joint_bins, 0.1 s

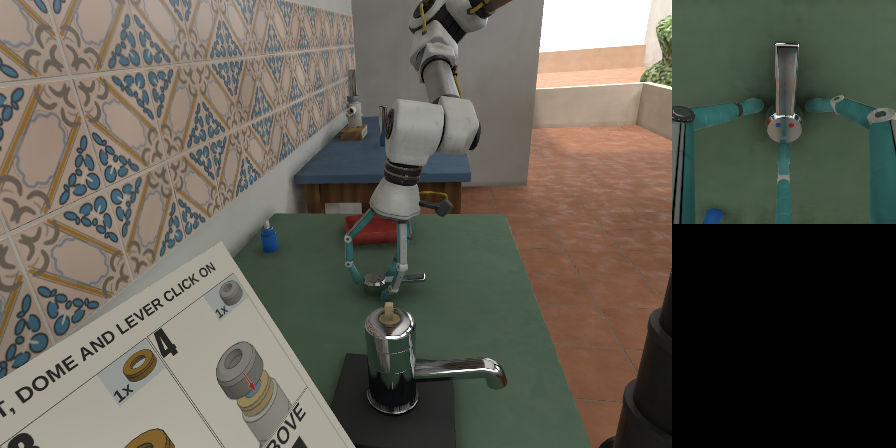R joints 60 55 -108 121 36 -68 44, 447 -235 16, 21 -8 -97, 77 63 11, 56, tips 0 -33 199, 29 18 199, -32 18 199. Torso joints 493. Base. Camera 596 433 426, -11 -92 -39, -98 15 -8

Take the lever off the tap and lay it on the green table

128 128 128 128 128 128 128 112 128 128 128 128 128 128 129 128 128 128 128 128 128
